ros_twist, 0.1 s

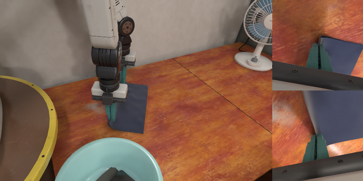R 465 29 36, 0 0 -100, 83 -56 0, 2. L 597 225 37, 0 0 -100, 83 -56 0, 2. Camera 311 -428 547, 38 68 -62, 89 -46 3

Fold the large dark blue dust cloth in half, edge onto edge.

right_twist: {linear: {x: -0.060, y: 0.039, z: -0.024}, angular: {x: 0.00, y: 0.00, z: 0.00}}
right_gripper: {position: 0.033}
left_twist: {linear: {x: -0.059, y: 0.043, z: -0.023}, angular: {x: 0.00, y: 0.00, z: -0.03}}
left_gripper: {position: 0.033}
